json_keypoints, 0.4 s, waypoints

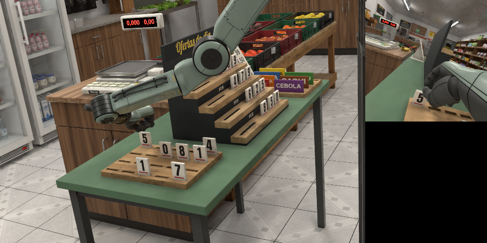R 634 -71 867, 14 -46 -88, -44 -82 36, 0, tips 25 69 139, 27 105 150, 7 41 110, -13 46 71. Base. Camera 19 1319 1391, 30 -90 -32, -95 -27 -13
{"arm": {"points": [617.7, -16.6, 972.5, 638.3, -63.2, 863.5, 629.6, -79.7, 870.7], "thumb": [25.4, 68.6, 138.9], "index": [27.3, 104.8, 150.0], "middle": [7.2, 41.2, 110.2], "ring": [-13.4, 45.7, 71.0]}, "base": [0.0, 0.0, 0.000]}

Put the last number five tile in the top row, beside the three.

{"arm": {"points": [619.4, -16.8, 963.8, 639.7, -62.6, 854.3, 630.9, -79.1, 861.4], "thumb": [23.0, 69.4, 138.8], "index": [27.2, 104.3, 150.0], "middle": [7.5, 41.0, 109.9], "ring": [-13.5, 46.1, 71.8]}, "base": [0.0, 0.1, 0.000]}
